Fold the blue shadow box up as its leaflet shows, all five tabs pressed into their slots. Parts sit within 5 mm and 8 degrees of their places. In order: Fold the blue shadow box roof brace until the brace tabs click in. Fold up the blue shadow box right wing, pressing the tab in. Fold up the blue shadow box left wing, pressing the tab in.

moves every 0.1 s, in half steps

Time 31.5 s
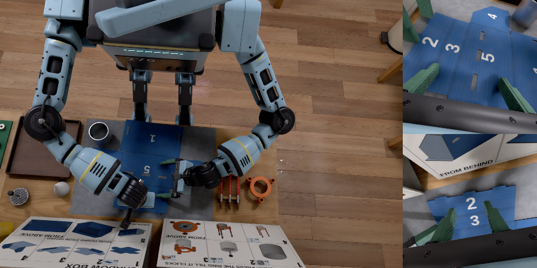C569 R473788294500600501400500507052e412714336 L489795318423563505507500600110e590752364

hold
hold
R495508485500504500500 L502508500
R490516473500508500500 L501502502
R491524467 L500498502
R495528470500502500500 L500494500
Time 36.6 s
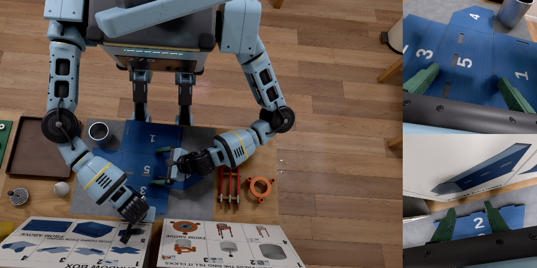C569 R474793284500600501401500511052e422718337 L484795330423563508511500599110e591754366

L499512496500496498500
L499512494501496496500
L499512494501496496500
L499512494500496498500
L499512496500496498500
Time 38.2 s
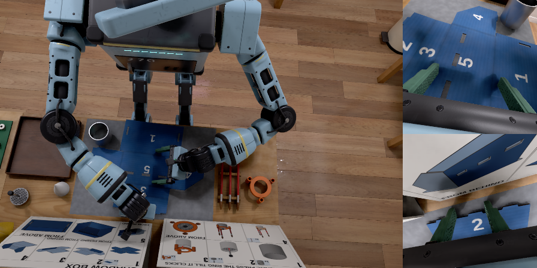C569 R474797286500600501401500511052e420720337 L484794330424564504506500600110e592753367

R506504501
R510502500500498500500
R515500499500496500500
R516500500500494500500
R516502500500494500500
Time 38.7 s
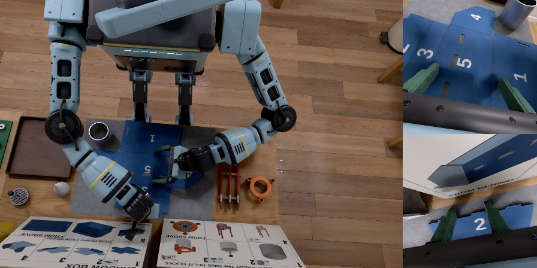C569 R477797286500600501400500507052e423721337 L484794330424564504506500600110e592753367

R515502499500496500500
R508500500
R504500501500498500500
hold
hold
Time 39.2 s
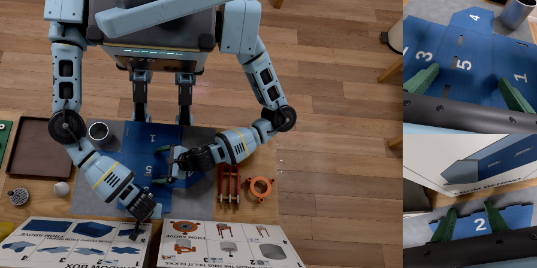C569 R479798286500600501400500505052e425721337 L484794330424564504506500600110e592753367

R498502500 L501506502
R496502501500502500500 L503510503500502500500
R493502503 L503512503
R493502503 L501514502
L501518502
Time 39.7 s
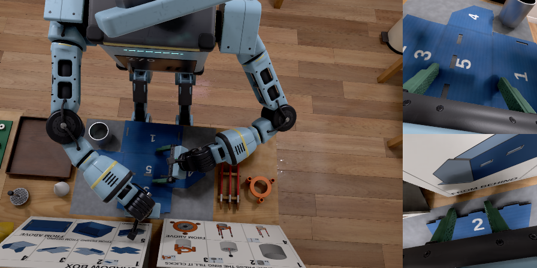C569 R478798287500600500400500506052e424721337 L485795331423563505506500600110e593754368

R498502501 L501522502500500498500
R497502503502500500500
R499500506504500499500
R499498506510500500500
R499496506518500500500
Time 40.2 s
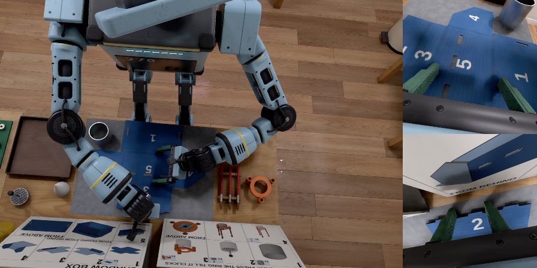C569 R477797287500600505400500507052e425721337 L484795331422562505506500600110e593754368

R501492506523500499500
R501488506523500499500
R502484509519498498500
R502482511513498499500
R503480513508500500500
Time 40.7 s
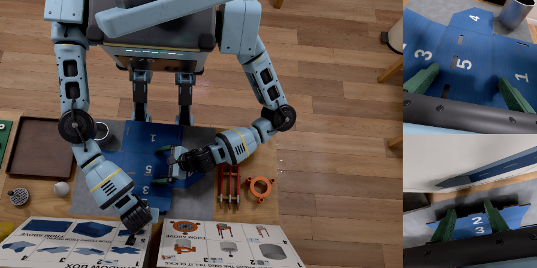C569 R477793288501598519400500507052e432721338 L484795331422562505506500600110e593754368

R503480513
R503482515
R503486515502498500500
hold
hold
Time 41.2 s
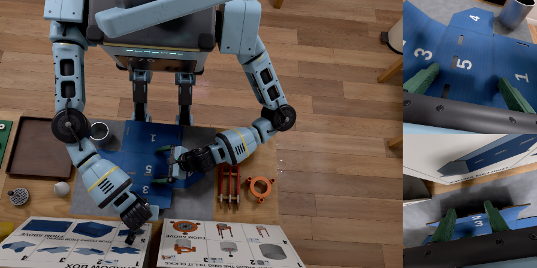C569 R477790289501598520400500507052e429719337 L484795331422562505506500600110e593754368

R503502507
hold
R502500509
R501494513511500498500
R500488518519500498500
R499486520521500499500
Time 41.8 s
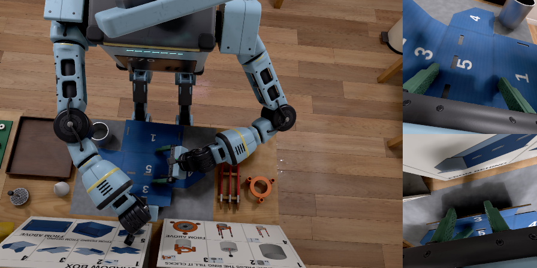C569 R477787291502596527400500508052e430719337 L484795331422562505506500600110e593754368

R499488522520500501500
R499498520516498500500
R502510519
R502516517
R501518515500500502500
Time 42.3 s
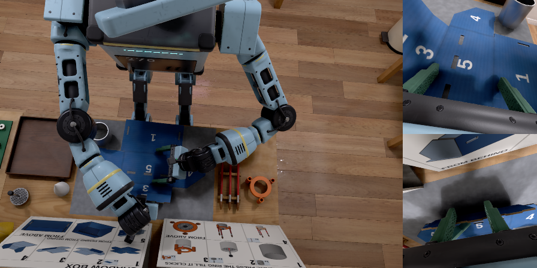C569 R477788295502594535400500507052e432720337 L484795331422562505506500600110e593754368

R501516513496500501500
R503514513494500501500
R504510511
R502510511498498500500
R502510509500498500500
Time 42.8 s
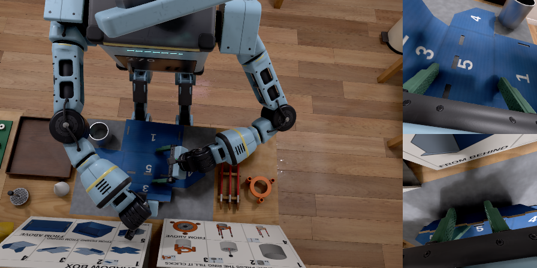C569 R477789296502595530400500508052e427720337 L484795331422562505506500600110e593754368

hold
R503508507
hold
hold
hold
R501506504 L503522497499502494500
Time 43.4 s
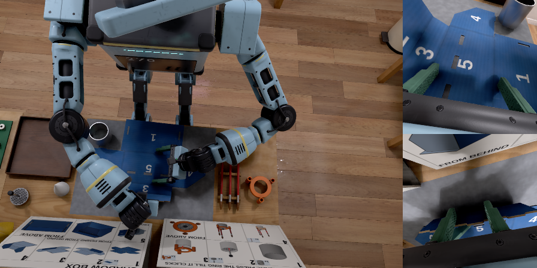C569 R477789296502595531400500508052e427720337 L484795331422562505506500600110e593754368

R501504502500500500500 L502520490499504494500
R500504500 L503520486
R500504500498500501500 L506518485
R500502500496500501500 L506518485501500496500
R500502500496500501500 L505518479
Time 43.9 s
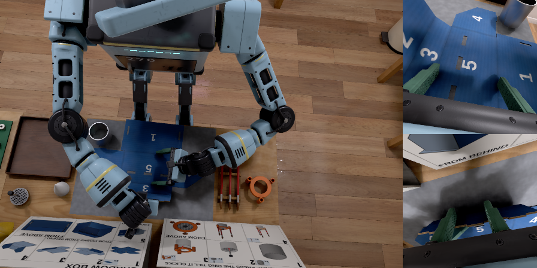C569 R477789297502596529400500508052e426720337 L484795328422563507509500600107e591754367

R500504498496500501500 L505518477
R502504500496498501500 L508518475
R502504500496498501500 L507518477
R501506502496500501500 L507518479
R500506502 L506518481
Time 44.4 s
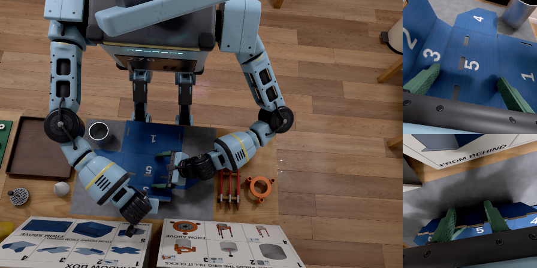C569 R477789296502597524400500508052e423719337 L485795326422562508510500600107e590754366

hold
hold
hold
L506512491
R498506500500500500500 L506508493499498494500
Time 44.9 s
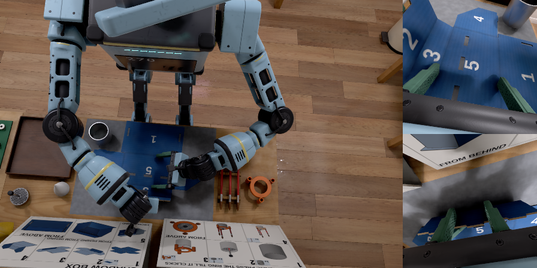C569 R477789297502597524400500508052e423719337 L485795325423563508510500600108e590754365

R499506498 L506502493
R498506500498500501500 L504496491
R500506502496500501500 L505494489
R500506502496500501500 L505494487
L503496486500498500500
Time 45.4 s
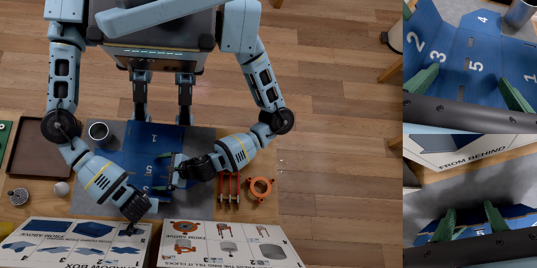C569 R477790296502598521400500509052e422719337 L485794323424564507509500600109e590752364

L501500488
L500506492
L501512494
R501502502498498500500 L501514496
R501500502496498499500 L500518498
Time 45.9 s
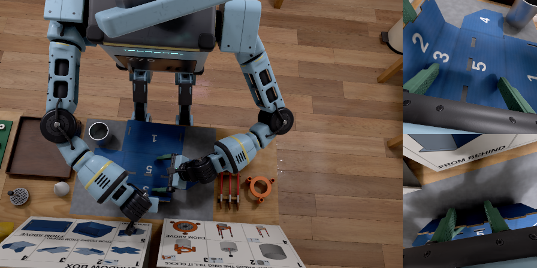C569 R477790296502598520400500509052e421719337 L485794322423564506509501600108e589753364

R501500502496500501500 L502520499
R501498502496500501500 L502522500
L502522500
hold
R500500498
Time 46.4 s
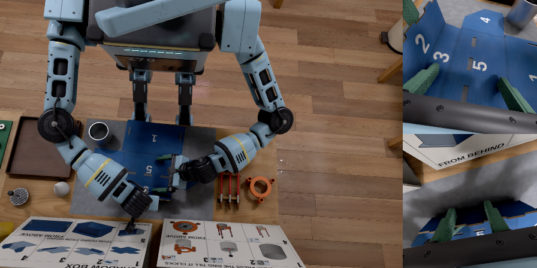C569 R477790297501598518400499509052e420719337 L485795322422563506509502600109e589753365

hold
hold
R500500500498500500500 L502522500510500494500
R502498500496502499500 L502522500512502494500
R500496502492502500500 L501522502512502494500
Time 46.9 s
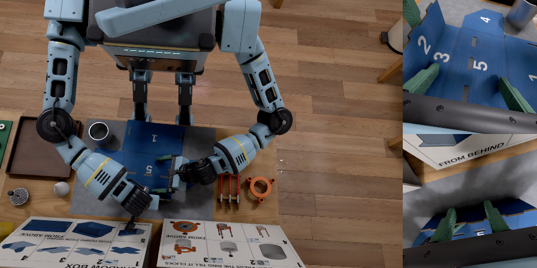C569 R477790297501599515401500510052e419719337 L485795322423563508510500600109e589753364

R499496504487500501500
R498496508485500501500
R500494510487500501500
R498496510487500501500
R498496510487500501500
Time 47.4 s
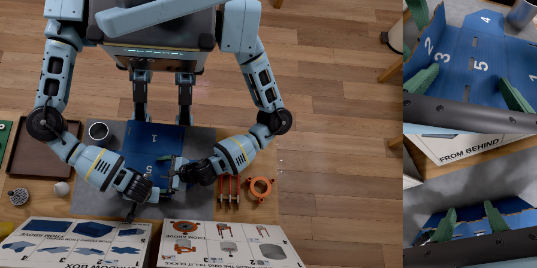C569 R477789299500600502401500510052e413716337 L485795321423563508510500600110e588753364

R498498508489500502500
R500500508492500500500e492488498
hold
R500502502500500500500
hold
R500502502
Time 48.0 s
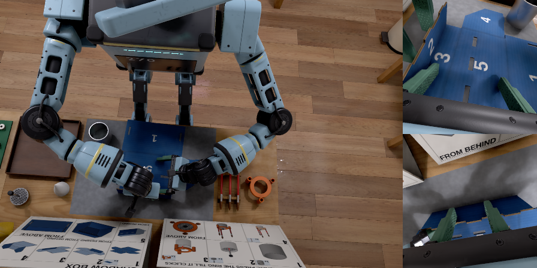C569 R477788300500600496401500510052e410714337 L485795321423563508510500600110e588753364

L503520507507500496460
L504518509503500497460
L505516514501500496460
R500502500504500501500 L507516514501500496460
R500500500 L507516516501502494460
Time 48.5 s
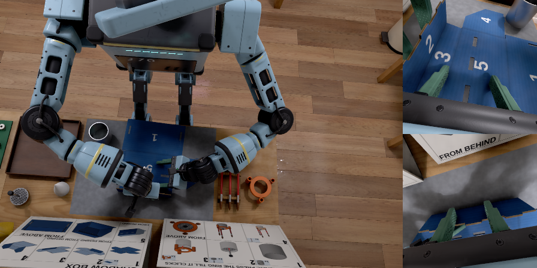C569 R477788300499600497401500510052e411714337 L486795323422562507509501600068e590753365

R500500502504500499500 L509514514501502494460
R499500504504500499500 L507514514501500496467
R501502506 L507516514
R499502512502500500500 L505516514
R499504514
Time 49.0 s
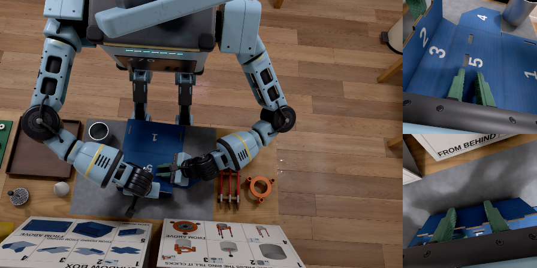C569 R477788302500600499401500510052e410714337 L487795325423563507510501600020e592753367

R499506514
R500508516
R502510519
R502514519
R502514517
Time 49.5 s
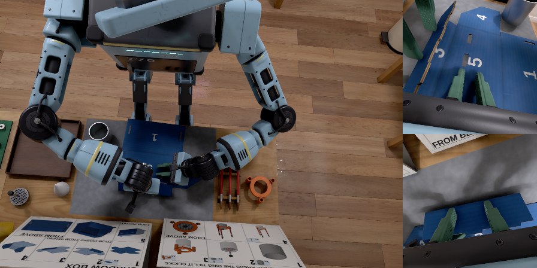C569 R477789305500600499401500510052e409715337 L487795326423563507510501600020e592753367

R501512513
hold
hold
hold
R501504504
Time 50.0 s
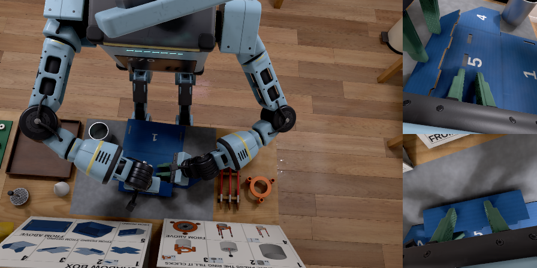C569 R477790306500600499401500510052e409715337 L487795326423563507510501600020e592753367

R503506505
R503510507
R503512507
R503516507
R503516507
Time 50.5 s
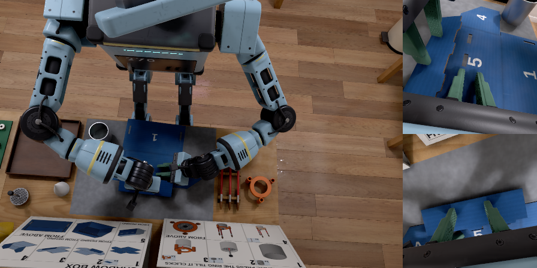C569 R477792307500600499401500510052e409716337 L487795326423563507510501600020e592753367

R503516507
R501512506
R501510504
hold
hold
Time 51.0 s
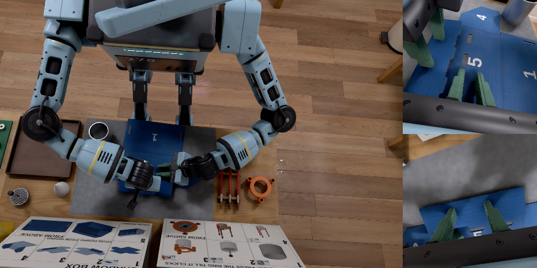C569 R477794308500600500401500510052e409717337 L487795326423563507510501600020e592753367

hold
R499496496
R498490491
R500488484504500499500
R499490479508500500500
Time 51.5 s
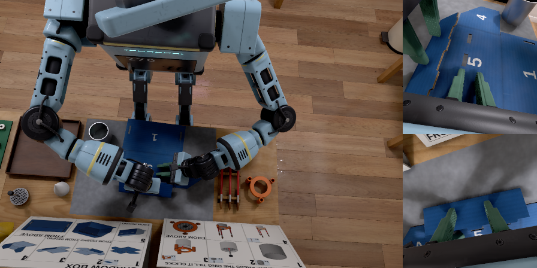C569 R477792306500600502401500510052e409716337 L487795326423563507510501600020e592753367

R498494475513500499500
R497500470515500499500 L503516503
R497508470515500497500
R500512475515500497500
R497510485510500500500
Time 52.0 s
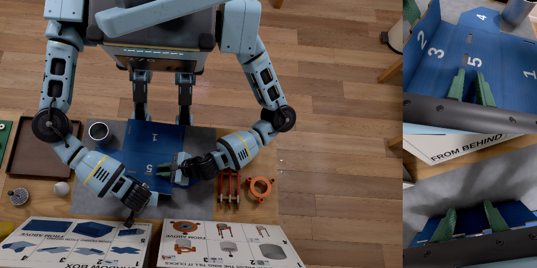C569 R476793299501599515401500510052e416719337 L487795326423563507510501600020e592753367

R499504494
R500500498500500500500
R500500498
hold
R499498496500504500483 L501514504
